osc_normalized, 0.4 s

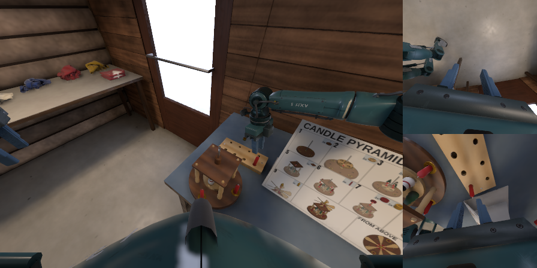R 469 -230 131, -20 -17 -97, 64 -77 0, 30. L 327 469 285, 0 -1 -100, 89 45 0, 51. Base. Head 0 43. Camera 112 0 549, 73 0 -69, 0 -100 0

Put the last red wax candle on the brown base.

[0.001, -0.035, -0.115, 0.005, 0.011, -0.030, 0.46, 0.000, 0.000, 0.000, 0.000, 0.000, 0.000, 0.08, 0.000, 0.000, 0.000, 0.000, 0.000]
